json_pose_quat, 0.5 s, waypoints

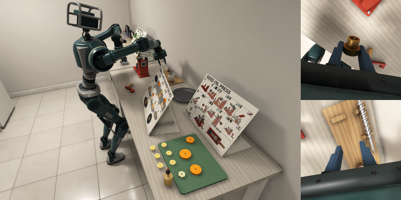R 600 -162 136, 34 7 -94, 90 -32 30, 39. L 286 -22 202, 23 5 -97, 25 -97 1, 33. Base. Camera -249 -1486 785, 39 74 -55, 87 -50 -5
{"right": {"position": [0.600, -0.162, 0.136], "rotation": [0.070, 0.797, 0.577, 0.162], "gripper": 0.039}, "left": {"position": [0.286, -0.022, 0.202], "rotation": [0.010, -0.985, -0.128, -0.116], "gripper": 0.033}, "base": [0.000, 0.000, 0.000]}

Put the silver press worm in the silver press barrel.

{"right": {"position": [0.666, -0.167, 0.080], "rotation": [0.192, 0.754, 0.607, 0.162], "gripper": 0.036}, "left": {"position": [0.273, -0.018, 0.198], "rotation": [0.020, -0.970, -0.218, -0.102], "gripper": 0.026}}
